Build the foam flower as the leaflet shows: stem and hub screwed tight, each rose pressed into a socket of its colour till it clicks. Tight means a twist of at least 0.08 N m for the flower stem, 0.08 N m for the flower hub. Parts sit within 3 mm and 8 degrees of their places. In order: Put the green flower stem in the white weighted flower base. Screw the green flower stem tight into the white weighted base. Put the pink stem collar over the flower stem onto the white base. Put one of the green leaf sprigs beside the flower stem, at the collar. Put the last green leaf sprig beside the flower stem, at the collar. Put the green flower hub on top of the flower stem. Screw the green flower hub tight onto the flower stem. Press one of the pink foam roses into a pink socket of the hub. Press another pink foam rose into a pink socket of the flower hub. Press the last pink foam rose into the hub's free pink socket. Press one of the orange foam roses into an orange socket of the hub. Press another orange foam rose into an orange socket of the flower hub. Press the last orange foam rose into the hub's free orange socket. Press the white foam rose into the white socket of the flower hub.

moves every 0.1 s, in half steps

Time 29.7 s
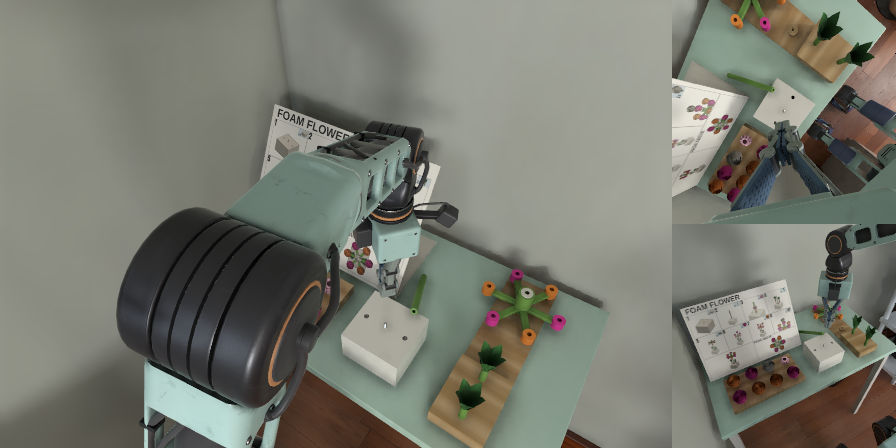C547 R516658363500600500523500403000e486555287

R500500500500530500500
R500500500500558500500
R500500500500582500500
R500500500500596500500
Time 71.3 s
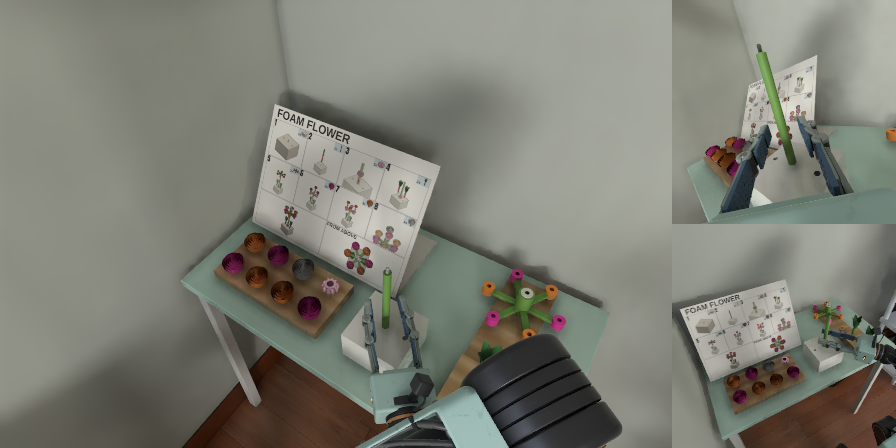C547 R516677362491494599600500509048e539595287

R500498500494500500500
R499492501486498498500
R497482503476498497500
R499476504466496496500
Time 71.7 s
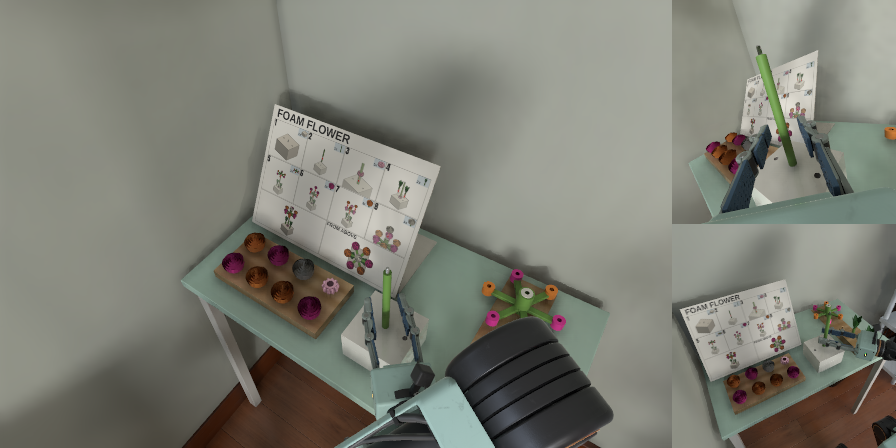C547 R516675362490504599599500510048e533585286

R499472504459494495500
R499474501456494496500
R496476502454494494500
R499480501454492492500
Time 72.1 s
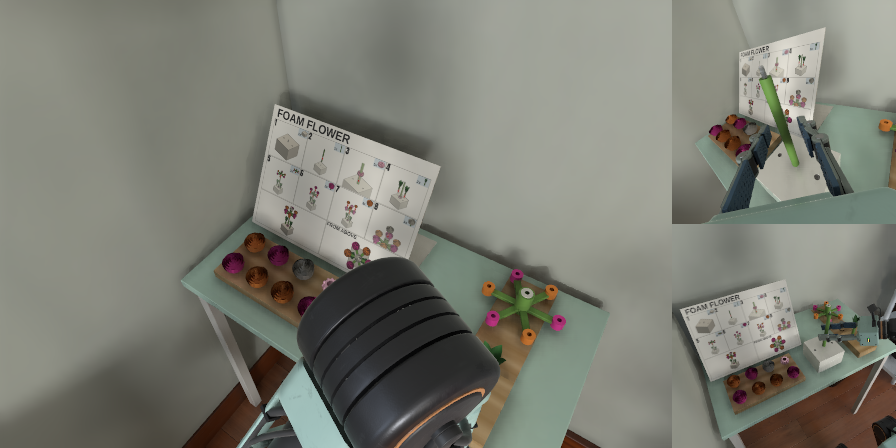C547 R515670363486536592599500515048e505561281

R499480501454492492500
R500482500454492492500
R500480500454492492500
R501482501454494492500
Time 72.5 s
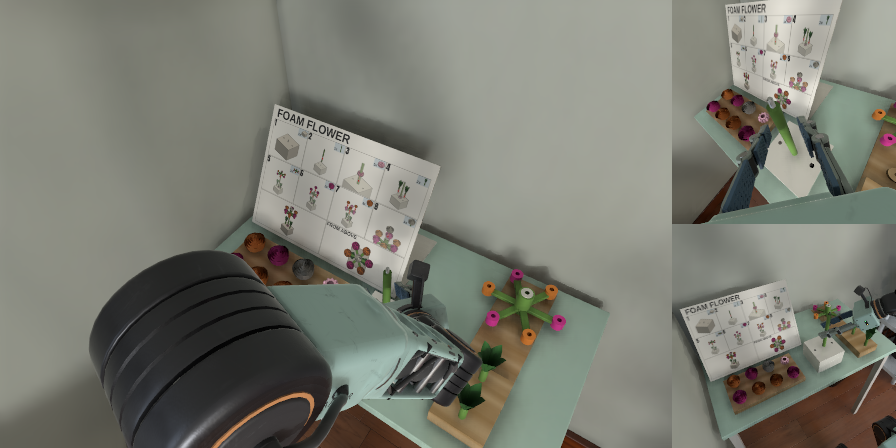C547 R515666363484566574598500522048e484552275

R501480501454494489500
R500480500455492490500
R501482499454490489500
R503488497455488487500
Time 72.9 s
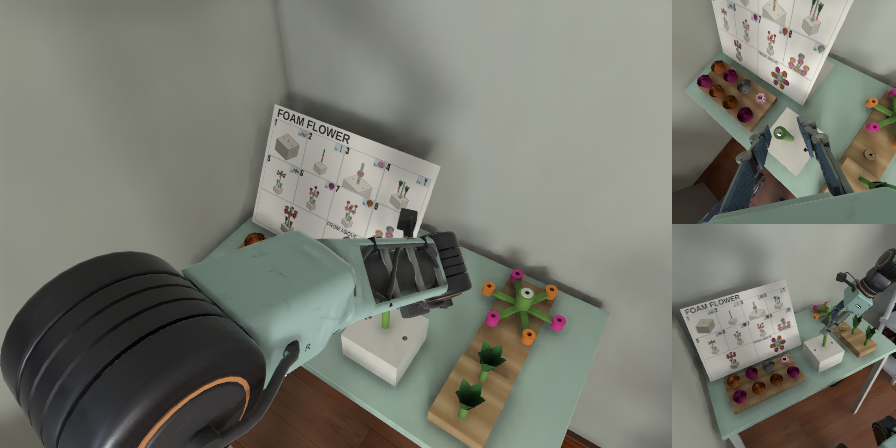C547 R515661363486585551596500527048e478551275

R501490499457482486500
R501494496458474484500
R501498496461470484500
R501500496466472484500
